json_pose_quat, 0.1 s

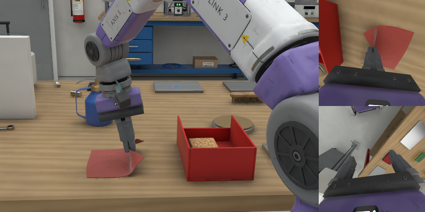R 429 25 1234, 0 0 -100, 0 100 0, 94. L 192 643 925, 14 -14 -98, -70 69 -20, 2. Camera -361 77 1273, 72 62 -31, 66 -75 2
{"right": {"position": [0.429, 0.025, 1.234], "rotation": [0.000, 0.000, -1.000, 0.000], "gripper": 0.094}, "left": {"position": [0.192, 0.643, 0.925], "rotation": [0.039, -0.383, 0.918, -0.093], "gripper": 0.002}}

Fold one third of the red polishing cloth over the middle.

{"left": {"position": [0.178, 0.658, 0.917], "rotation": [0.064, -0.380, 0.909, -0.157], "gripper": 0.000}}
